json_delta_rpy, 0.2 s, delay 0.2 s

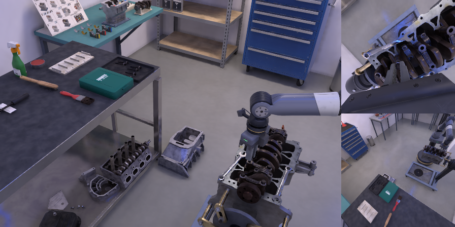R 627 185 1030, -1 -1 -100, -29 -96 1, 13. Base. Camera 482 1103 1864, 37 -71 -60, -88 -47 2

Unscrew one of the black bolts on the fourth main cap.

{"arm": {"rotation": {"roll": -0.1, "pitch": 0.0, "yaw": 1.7}, "grip": 0.00}}
